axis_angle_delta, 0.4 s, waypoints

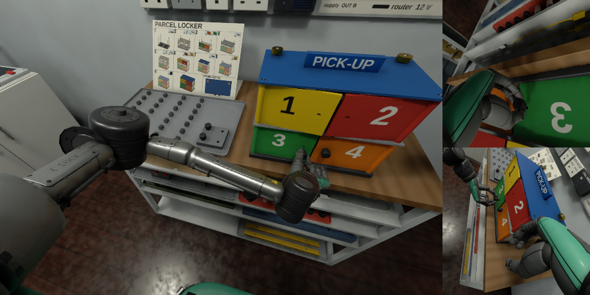R 452 -400 283, 0 1 -100, 50 87 1, 25, tips 15 27 125, 24 67 126, 6 67 125, -10 41 66, -21 39 60. L 506 -95 81, 100 -2 -1, 2 50 87, 15, tips 15 -32 124, 24 -62 125, 6 -62 125, -10 -43 56, -22 -42 51. Base. Head 15 40. Camera 142 22 480, 64 20 -74, 26 -96 -4

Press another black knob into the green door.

right position: 0.0 0.0 0.0; gripper: 2.5; thumb: 0.0 0.1 0.0; index: 0.0 0.0 0.0; middle: 0.0 0.0 0.0; ring: 0.0 0.0 0.0; little: 0.0 0.0 0.0
left position: 0.8 0.0 -0.1; rotation: 0.06 -0.47 -0.88 0.3; gripper: 0.0; thumb: 0.1 -1.9 -0.6; index: -0.1 0.8 -0.2; middle: 0.0 1.0 -0.4; ring: 0.0 0.0 0.0; little: 0.0 0.0 0.0
